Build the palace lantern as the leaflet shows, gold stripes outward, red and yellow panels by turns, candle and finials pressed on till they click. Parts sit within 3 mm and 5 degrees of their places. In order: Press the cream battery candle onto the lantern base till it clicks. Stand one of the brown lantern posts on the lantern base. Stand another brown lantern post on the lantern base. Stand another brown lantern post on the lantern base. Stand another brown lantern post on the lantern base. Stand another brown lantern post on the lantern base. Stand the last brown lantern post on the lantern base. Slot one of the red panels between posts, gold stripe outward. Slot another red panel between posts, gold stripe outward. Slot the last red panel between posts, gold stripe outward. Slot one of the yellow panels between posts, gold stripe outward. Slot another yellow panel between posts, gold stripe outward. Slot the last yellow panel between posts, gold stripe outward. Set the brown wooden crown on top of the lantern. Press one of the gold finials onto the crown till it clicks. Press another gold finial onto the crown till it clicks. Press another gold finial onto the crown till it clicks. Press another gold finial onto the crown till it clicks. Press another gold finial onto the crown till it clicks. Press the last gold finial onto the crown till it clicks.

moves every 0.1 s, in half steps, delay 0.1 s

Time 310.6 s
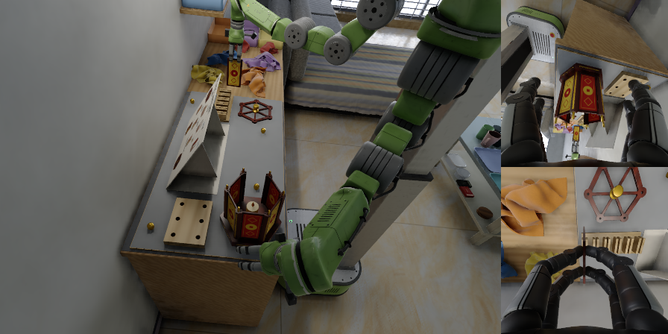C548 R499655563498600501494500400000t519494646i518507646m482506645r482493645e558601516 L526661324490587548402500480126t518574647i518426647m482426647r482574647e581609353

R578486457
R538492426
R509496402e525506446
R498496396
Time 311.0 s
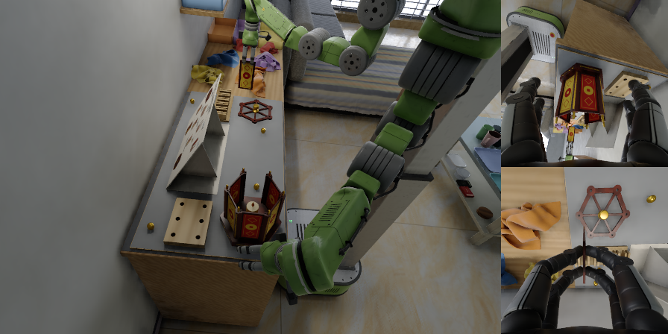C548 R511652552498600501494501400000t519494646i518507646m482506645r482493645e571606507 L527661324490587548402500480126t518574647i518426647m482426647r482574647e581609352

R495496397
R498498396
R501498399
R503500400
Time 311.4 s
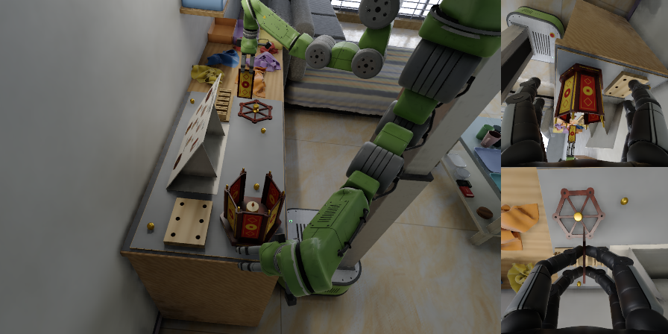C548 R510651529499600501494501400000t519494646i518507646m482506645r482493645e576608496 L526661324490587548402500480126t518574647i518426647m482426647r482574647e581609352

R504500398
R502498397
R501498396
R497496391
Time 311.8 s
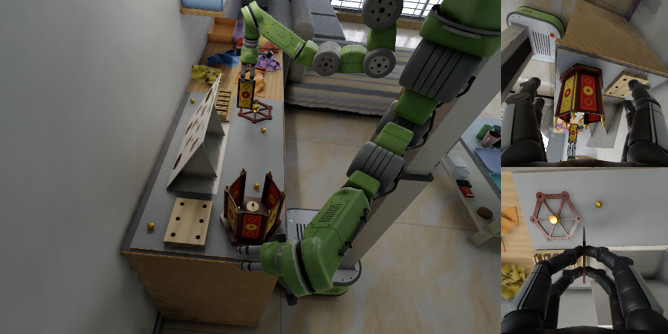C548 R510651508499600501494501400000t519494646i518507646m482506645r482493645e581610487 L527661324490587548402500480126t518574647i518426647m482426647r482574647e581609353

R496496392
R497496398
R498496399
R496492399
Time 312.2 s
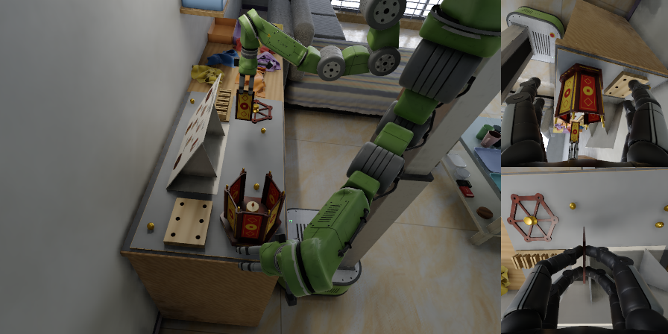C548 R509650485499600501494501400000t519494646i518507646m482506645r482493645e582612481 L526661323490587548402500480126t518574647i518426647m482426647r482574647e581609352

R494484398
R493474400
R494470401
R498468403
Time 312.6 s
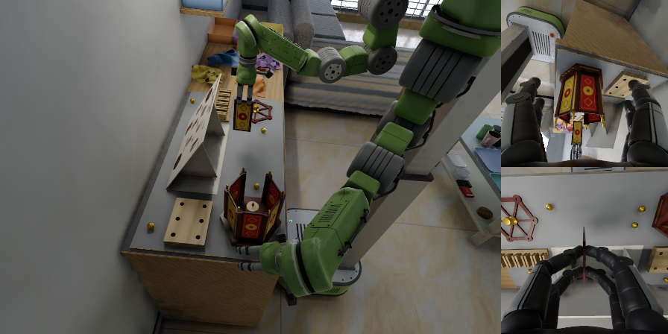C548 R507646463499600501494501400000t519494646i518507646m482506645r482493645e579610475 L526661324490587548402500480126t518574647i518426647m482426647r482574647e581609353

R498468406
R497472408
R495472409
R495466409
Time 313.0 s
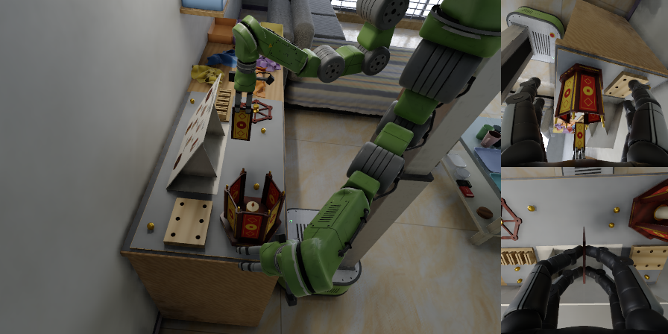C548 R506640442499600501494501400000t519494646i518507646m482506645r482493645e574606468 L527661323490587548402500480126t518574647i518426647m482426647r482574647e581609353

R497456411
R502448417
R507440424
R509434425
